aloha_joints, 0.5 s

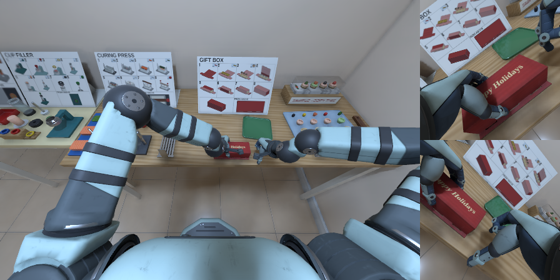R joints 125 53 38 131 40 32 -21, 450 -215 56, 1 14 -99, 100 -4 0, 48, tips 13 -10 103, 15 38 53, 3 62 105, -9 32 49. L joints 112 -4 50 102 38 26 16, 483 -89 30, -2 -31 -95, -100 5 0, 58, tips 14 -5 104, 18 -75 105, 3 -76 105, -10 -76 102. Torso joints 684. Base. Head 0 54. Camera 126 -3 607, 58 0 -81, 0 -100 0
[1.949, -0.074, 0.881, 1.778, 0.656, 0.461, 0.277, 0.72, 0.014, -0.005, 0.104, 0.018, -0.075, 0.105, 0.003, -0.076, 0.105, -0.010, -0.076, 0.102, 2.180, 0.918, 0.670, 2.291, 0.701, 0.554, -0.362, 0.59, 0.013, -0.010, 0.103, 0.015, 0.038, 0.053, 0.003, 0.062, 0.105, -0.009, 0.032, 0.049, 0.684, 0.000, 0.000, 0.000, 0.000, 0.949]

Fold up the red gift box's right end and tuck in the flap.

[1.951, -0.073, 0.882, 1.779, 0.657, 0.459, 0.278, 0.58, 0.014, -0.003, 0.104, 0.018, -0.077, 0.105, 0.003, -0.077, 0.105, -0.010, -0.077, 0.102, 2.354, 1.028, 0.686, 2.318, 0.829, 0.408, -0.381, 0.60, 0.013, -0.011, 0.103, 0.015, 0.037, 0.054, 0.003, 0.062, 0.105, -0.009, 0.032, 0.050, 0.683, 0.000, 0.000, 0.000, 0.000, 0.949]
